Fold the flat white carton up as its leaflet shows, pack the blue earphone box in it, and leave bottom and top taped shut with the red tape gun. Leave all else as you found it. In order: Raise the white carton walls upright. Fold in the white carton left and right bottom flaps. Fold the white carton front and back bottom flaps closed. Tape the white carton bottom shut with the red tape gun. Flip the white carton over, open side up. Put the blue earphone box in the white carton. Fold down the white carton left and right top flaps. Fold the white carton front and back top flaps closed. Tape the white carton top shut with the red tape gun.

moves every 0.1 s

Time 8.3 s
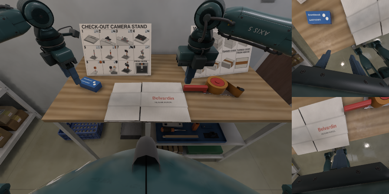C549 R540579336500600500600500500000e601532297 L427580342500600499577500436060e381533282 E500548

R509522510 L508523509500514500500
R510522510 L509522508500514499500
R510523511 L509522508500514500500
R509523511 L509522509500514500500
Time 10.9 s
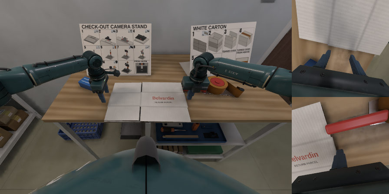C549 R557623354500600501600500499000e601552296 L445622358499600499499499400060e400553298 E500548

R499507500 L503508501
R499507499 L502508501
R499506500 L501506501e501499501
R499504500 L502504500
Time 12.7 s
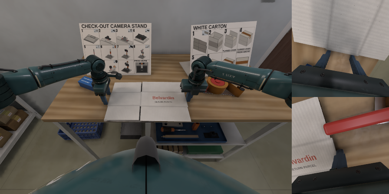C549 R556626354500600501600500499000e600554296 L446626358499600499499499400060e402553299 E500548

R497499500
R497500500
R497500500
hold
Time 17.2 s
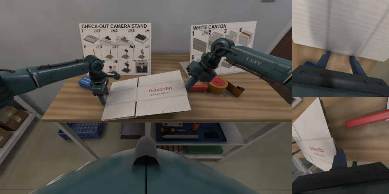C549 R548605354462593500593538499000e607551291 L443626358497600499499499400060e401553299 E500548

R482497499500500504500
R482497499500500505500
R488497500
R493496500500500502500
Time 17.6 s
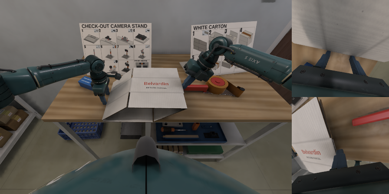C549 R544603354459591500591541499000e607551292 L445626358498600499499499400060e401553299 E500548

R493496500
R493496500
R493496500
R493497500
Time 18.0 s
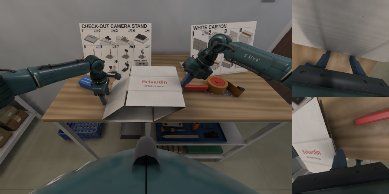C549 R541600354458591501591542499000e606550293 L445626358498600499499499400060e401553299 E500548

R493497500
R494498500
hold
hold
R498501500
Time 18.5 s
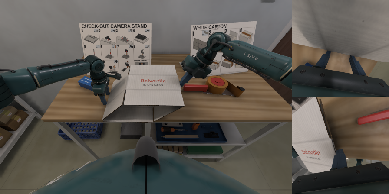C549 R540599354458591501591542499000e605550293 L445626358498600499499499400060e401553299 E500548

hold
hold
R494497500500500496500 L504501501500500496500
R489493500500500492500 L504500501500500493500
R487492499500500490500 L502500500500500491500
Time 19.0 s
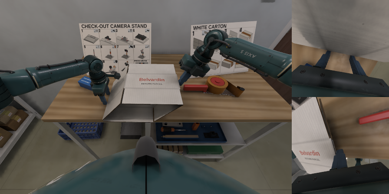C549 R538597354463593501593537499000e603548295 L445626358503600499499499400060e400554298 E500548

R487494499500500490500e485485513 L502500500500500491500
R488494500500500490500 L502500500500500492500
R489494500500500490500 L502500500500500492500
R489494500500500489500 L502500501500500492500
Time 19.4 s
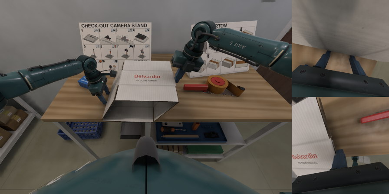C549 R533593354477597501597523499000e597542300 L446625358515599499499499400060e397555295 E500548

R488495500500500489500 L502500501500500491500
R487495500500500489500 L502500501500500491500
R488495500500500489500 L502500500500500492500
R488495500499500489500 L502500500500500492500
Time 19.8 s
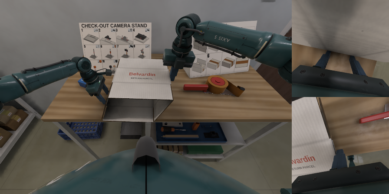C549 R528590354493600501600507499000e587537305 L446625358526596499498499400060e394557293 E500548

R489495500500500489500 L502500500500500492500
R488496500500500489500 L502501501500500492500
R488496500500500490500 L502501501501500492500
R488497500500500490500 L502501501501499492500e497502495
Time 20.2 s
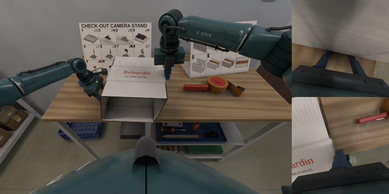C549 R523587354509600501600491499000e576533309 L446625358537593499498500400060e393559291 E500548

R487497500500500490500 L502501501500499492500
R487498500500500490500 L502501501500500492500
R488498500500500490500 L502501501501500492500
R489499501500500491500 L502501501501500493500
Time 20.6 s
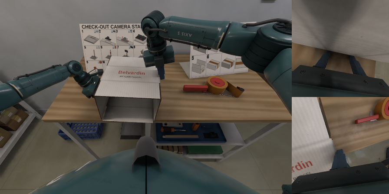C549 R518587354524597501597476499000e564532311 L446626358548588499498500400060e392561289 E500548

R489500501500500492500 L502502501501500494500
R489500500500499492500 L502502501500499494500
R489500500500499493500 L502502501500499494500
R489501500500500493500e476497498 L502502501501500494500
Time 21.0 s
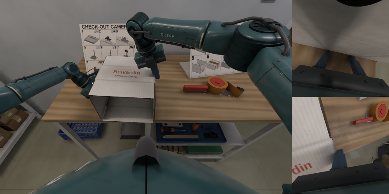C549 R513586354536593501593464499000e553531311 L446626358555583499498499400060e391563288 E500548

R491501500500500493500 L502502501501500495500
R491500500500500494500 L502502501501499496500
R491501500500500495500 L502502500501499496500
R492501500500500496500 L502502500501500496500
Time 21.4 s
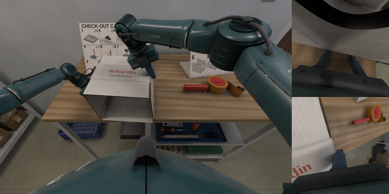C549 R509585354544590501590456499000e544530310 L446625358561579499498500400060e391564287 E500548

R493501501500500497500 L502502501500500497500
R493501501500500496500 L502503501500499497500
R493501500500500496500 L502502501501499497500
hold
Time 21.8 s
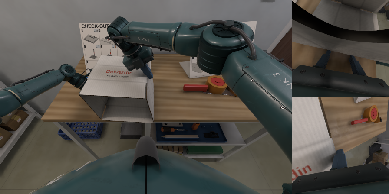C549 R506586354550587501587450499000e537531309 L447625358564577499498500400060e391566287 E500548

hold
hold
R502500501500500501500
R504500500500500503500
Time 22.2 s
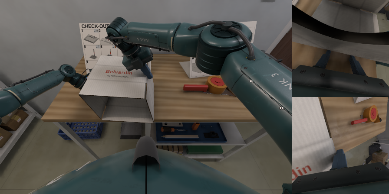C549 R506586354550587501587450499000e537531309 L447624358564576499498500400060e391566287 E500548

R509500500500500506500
R513501500500500508500
R514501500500500508500
R514501500500500509500
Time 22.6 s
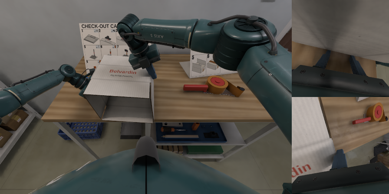C549 R511586353540592501592460499000e549530311 L447624358564576499498500400060e391566287 E500548

R513501501499500509500
R512501501499500509500
R511503501500500509500
R511503501500500509500
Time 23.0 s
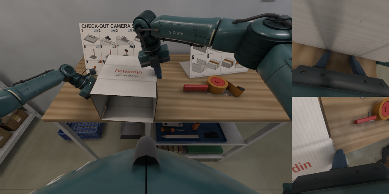C549 R516586354527596501596473499000e562530311 L447624358565576499498500400060e391566287 E500548

R511504500499500509500
R511504500499500509500
R512505500500500509500
R513506500500500509500
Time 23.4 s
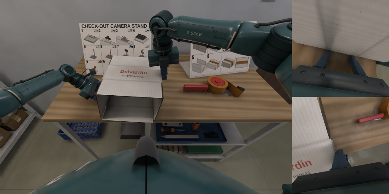C549 R521588354513599501599487499000e573532310 L447624358565576499498500400060e391566287 E500548

R514508500500500509500e526503493
R515510501500500508500
R513508501500500506500
R508505501499500504500
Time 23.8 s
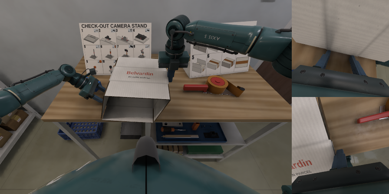C549 R527592354501600501600499499000e583534307 L447624358565576499498500400060e391566287 E500548

R504503501
hold
R500501500
hold
hold
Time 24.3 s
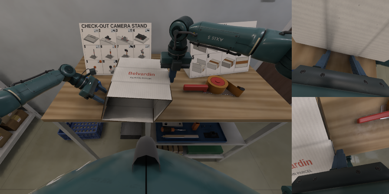C549 R528592354500600500600500499000e585534306 L447624358565576499499500400060e391566287 E500548

R500501501500500502500
R501501501500500504500
R503501500500500507500
R505501500500500510500
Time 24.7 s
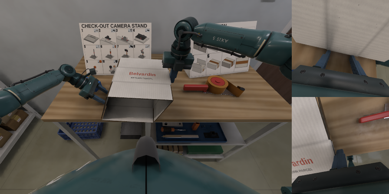C549 R529593354494600501600506499000e588536305 L447624358565576499498500400060e391566287 E500548

R506501501500500512500
R505502501500500513500
R505502501500500513500 L501503501
R506502501500500513500
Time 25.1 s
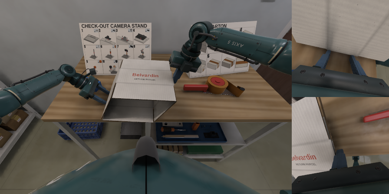C549 R531594354475597500597525499000e596540301 L447624358565576499498500400060e391566287 E500548

R506502501500500513500
R506503500500500512500
R506503500500500512500
R506503501500500513500
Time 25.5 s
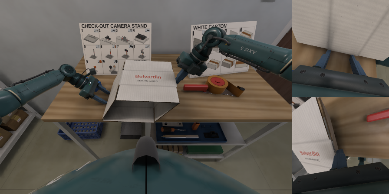C549 R534595354454589501589546499000e603545296 L447624358565576499498500400060e391566287 E500548

R508504501500500513500
R508504501500500513500
R507503500500500512500
R507504500500500511500
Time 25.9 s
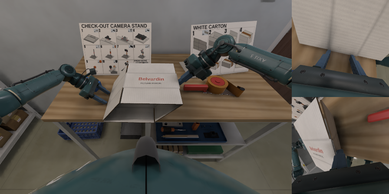C549 R537596354438579501579562500000e608550290 L447624358565576499499500400060e391566287 E500548

R506503500499500508500
R503501500499500505500
R501501500500500503500
hold
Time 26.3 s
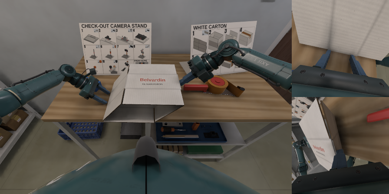C549 R538597354433574500574567499000e610553288 L447624358565576499499500400060e391566287 E500548

hold
hold
R503499501
R507498500
R511497500500500501500
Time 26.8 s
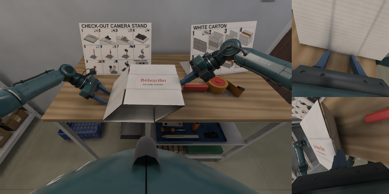C549 R540597354433574500574567499000e610553288 L447624358565576499499500400060e391566287 E500548

R513496500500500502500
R511494500500500504500
R508492500500500505500
R505493501500500504500
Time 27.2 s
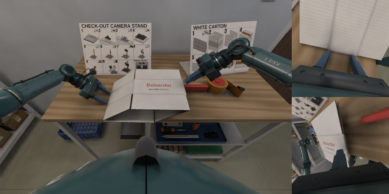C549 R545594354428570501570572499000e613553285 L447624358565576499499500400060e391566287 E500548

R503495501500500503500
R501498500500500502500
hold
hold
hold
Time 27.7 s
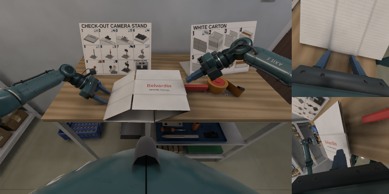C549 R545593354427568501568573499000e613553285 L447624358565576499499500400060e391566287 E500548

R500500501499500500540
R500500501499500500540
R500501500500500500540
R500501500500500500540
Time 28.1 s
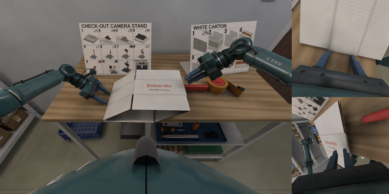C549 R545593354427568500568573499023e613553285 L447624358565576499499500400060e391566287 E500548

R500500501500500500538
R500500501
hold
hold
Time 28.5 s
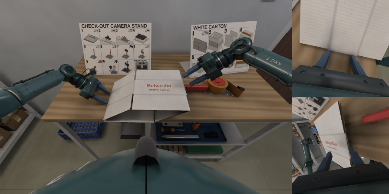C549 R545593354427568500568573499056e613553285 L447624358565576499499500400060e391566287 E500548

hold
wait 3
R500507501500500502500
R499513501500500504500 L500502501
R499515501500500505500 Le500497501
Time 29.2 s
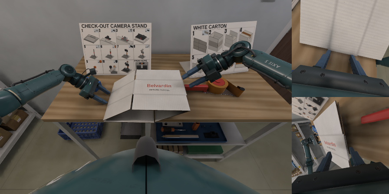C549 R545596354425566500566575499056e613555284 L447624358565576499499500400060e391566287 E500548

R499512501500500506500
R499510501500500506500 L500501500
R498508500500500505500
R494506500
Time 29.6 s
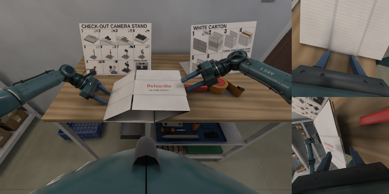C549 R544601354419559500559581499056e612560284 L447625358565576499499500400060e391565287 E500548

R488505500
R482505500
R478504500
R477502500
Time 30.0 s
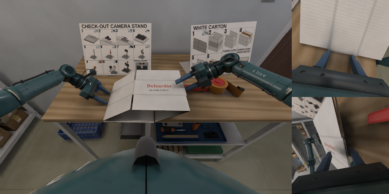C549 R537602354419559500559581499056e610561286 L447625358565576499499500400060e391565287 E500548

R478501500e494499506
R481500499
R485499499
R488499500
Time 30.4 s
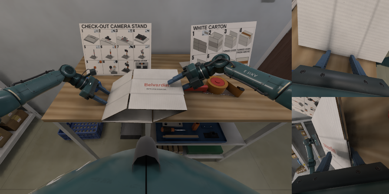C549 R529603354419559500559581499057e607561288 L447625358565576499499500400060e391565287 E500548

R488499500
R489499500 L500501500500500500500
R490498500
R493496501500500500500
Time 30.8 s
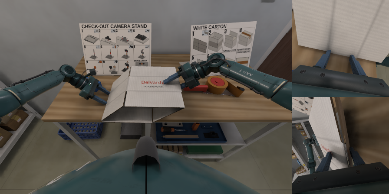C549 R524602354419559500559581499058e606561289 L447625358565576499499500400060e391565287 E500548

R494494500500500499497 L501502501
R494491499 L502502501
R493489499500500499500 L504502501
R493488499 L505502500
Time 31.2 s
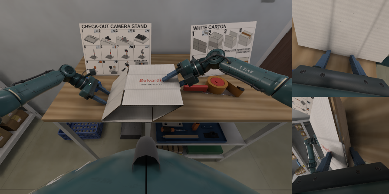C549 R522598354421561501561579499058e605559290 L447625358565576499498500400060e391565287 E500548

R494489499499499499500 L506501500
R494491500499499499500 L508502500
R493492500500500498500 L509502501
R493493500500500498500 L511502501
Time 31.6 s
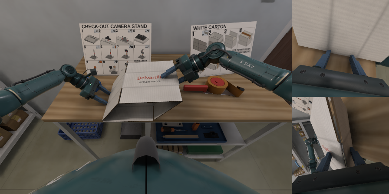C549 R521593354423563501563577499059e605556292 L448625358564576499498500400060e391565287 E500548

R493494500 L513502501
R492495500499499499500 L514502501
R491496499499499499500 L515503500
R490498498500500499490 L516503500
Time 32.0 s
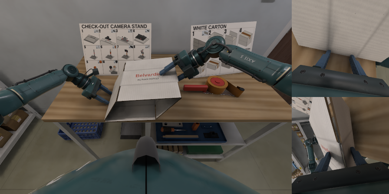C549 R520590355425566501566575499063e604554293 L450625358564577499499500400060e392565288 E500548

R489499498500500499490 L517503500
R488500499499499498490 L518503500
R487502499499499498500 L519503500
R486502498499499499500 L517503500
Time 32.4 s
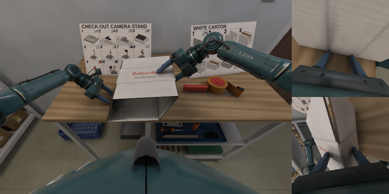C549 R518588355428569501569572499073e603552295 L453625358564577499498500400060e393566288 E500548

R486503498499499498500 L515503500
R490503500500500497500 L508503501
R492502500500500497500 L504502501
R492503499500500496500
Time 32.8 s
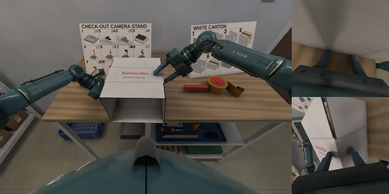C549 R514589354430572501572570499057e600551297 L457625358565576499498500400060e394566289 E500548

R491503500500500496500 L503502501
R491503500499500496500e492493506 L503502500
R492503501499500496500
R495503501
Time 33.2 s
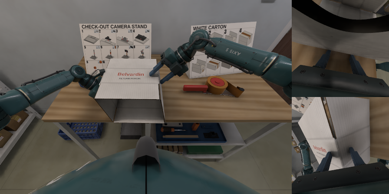C549 R510590354435576500576565499056e596548300 L458625358565576499499500400060e394567289 E500548

R499502500500500499503
hold
hold
hold
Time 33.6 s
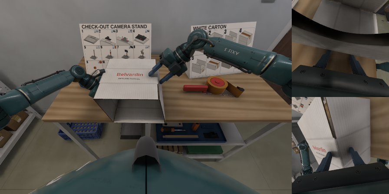C549 R509590354436577501577564499056e596548300 L458625358565576499499500400060e394567289 E500548

R500501500500500500503
R500501501500500500497
hold
hold
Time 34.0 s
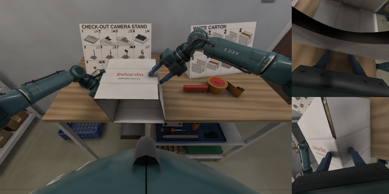C549 R509590354436577501577564499058e596548300 L458625358565576499499500400060e394567289 E500548

hold
R496502500500500499500 L496500501
R493503500500500498500 L492499501
R492503500500500497500 L487496501
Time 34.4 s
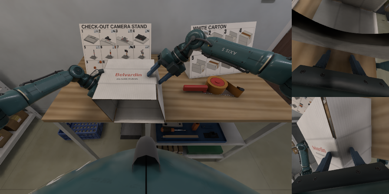C549 R507590354437578501578563499058e595548301 L456625358565576499499500400060e394567289 E500548

R492503500500500497500 L484493501
R492503500500500497500 L481492501
R492503500500500497500 L478492500
R492503500500500497500 L478492500
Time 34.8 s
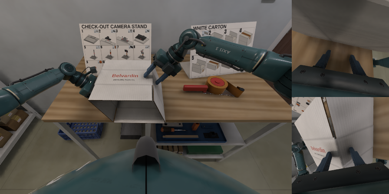C549 R504591354441581501581559499057e591547303 L447621358565576499499500400060e391565286 E500548

R492503500500500497500 L479492500
R492504500500500497500 L481493499
R492504500500500496500 L481494499e492493496
R491504500500500496500 L480494497
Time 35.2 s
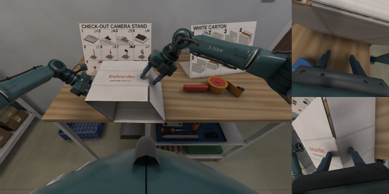C549 R501592354445584501584555499057e587545305 L438618357565576500499500400060e387562284 E500548

R491504499500500496500 L480494496
R491504499500500496500 L480494494
R491505500500500496500 L480495492
R491505501500500496500 L480495491
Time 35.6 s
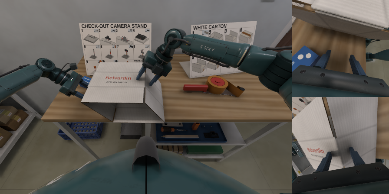C549 R497594354451587501587549499057e582544307 L429615354565576500499500400060e383560281 E500548

R491505501500500496500 L481494491
R491506500500500496500 L482494488
R490508500500500496500 L483494485
R490509500500500496500 L483494482
